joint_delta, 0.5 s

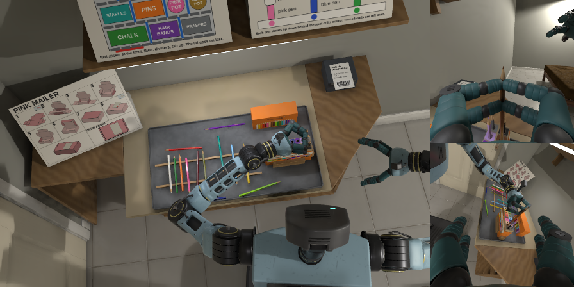R joints 10 62 21 129 -54 80 -156, 356 -181 318, 15 88 -45, 87 10 49, 112, tips 19 -66 131, 19 66 131, -19 66 131, -19 -66 131. L joints 31 43 -42 121 -97 21 -117, 487 -15 240, 44 -90 0, -90 -44 -1, 0, tips 19 7 108, 19 -6 108, -19 -6 108, -19 7 108. Torso joints 605. Base. Camera -169 115 1729, 38 12 -92, 6 -99 -10

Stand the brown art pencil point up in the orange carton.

Ri500500500m500500500r500500499 L431476496446626487296500t500495497i500507495m500507495r500492494 B500500500
